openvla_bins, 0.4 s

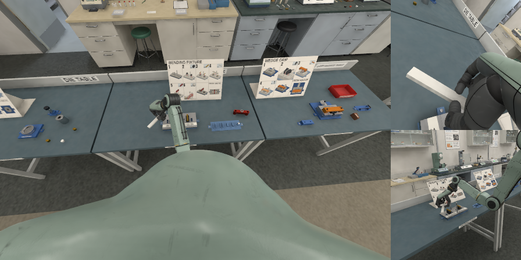R -246 -86 880, -7 50 86, -81 -53 24, 6, tips 22 37 128, 24 71 130, 8 54 76, -14 51 67. Camera 834, 0 -50 -87

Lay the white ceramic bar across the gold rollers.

175 112 122 125 155 180 0 128 128 128 128 128 128 128 128 128 128 128 128
